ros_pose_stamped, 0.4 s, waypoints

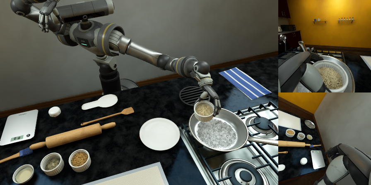R 426 72 460, 0 0 -100, 100 0 0, 81, tips 13 -10 103, 18 89 104, 3 89 105, -11 90 102, -24 88 86. L 361 827 156, 66 -8 -75, -26 -96 -12, 81, tips 12 12 102, 18 -83 104, 4 -81 106, -10 -78 103, -23 -73 92. Camera 1026 904 809, -64 -41 -65, -49 87 -6
right_pose: {position: {x: 0.4258, y: 0.0717, z: 0.4595}, orientation: {x: -0.707, y: -0.707, z: 0.000, w: 0.000}}
right_gripper: {position: 0.0806}
right_thumb: {thumb_x: 0.0125, thumb_y: -0.0103, thumb_z: 0.1033}
right_index: {index_x: 0.0178, index_y: 0.0890, index_z: 0.1043}
right_middle: {middle_x: 0.0033, middle_y: 0.0895, middle_z: 0.1053}
right_ring: {ring_x: -0.0106, ring_y: 0.0899, ring_z: 0.1022}
right_little: {little_x: -0.0237, little_y: 0.0878, little_z: 0.0858}
left_pose: {position: {x: 0.3614, y: 0.8270, z: 0.1564}, orientation: {x: -0.923, y: 0.143, z: -0.356, w: 0.011}}
left_gripper: {position: 0.0806}
left_thumb: {thumb_x: 0.0124, thumb_y: 0.0124, thumb_z: 0.1019}
left_index: {index_x: 0.0180, index_y: -0.0832, index_z: 0.1044}
left_middle: {middle_x: 0.0036, middle_y: -0.0811, middle_z: 0.1061}
left_ring: {ring_x: -0.0102, ring_y: -0.0780, ring_z: 0.1025}
left_little: {little_x: -0.0227, little_y: -0.0728, little_z: 0.0919}

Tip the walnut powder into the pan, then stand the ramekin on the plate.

right_pose: {position: {x: 0.4257, y: 0.0713, z: 0.4596}, orientation: {x: -0.707, y: -0.707, z: 0.000, w: 0.000}}
left_pose: {position: {x: 0.3033, y: 0.8931, z: 0.1548}, orientation: {x: -0.952, y: 0.066, z: -0.292, w: 0.059}}
left_gripper: {position: 0.0668}
left_thumb: {thumb_x: 0.0101, thumb_y: -0.0091, thumb_z: 0.1049}
left_index: {index_x: 0.0179, index_y: -0.0590, index_z: 0.1054}
left_middle: {middle_x: 0.0037, middle_y: -0.0569, middle_z: 0.1031}
left_ring: {ring_x: -0.0098, ring_y: -0.0745, ring_z: 0.1028}
left_little: {little_x: -0.0226, little_y: -0.0731, little_z: 0.0919}
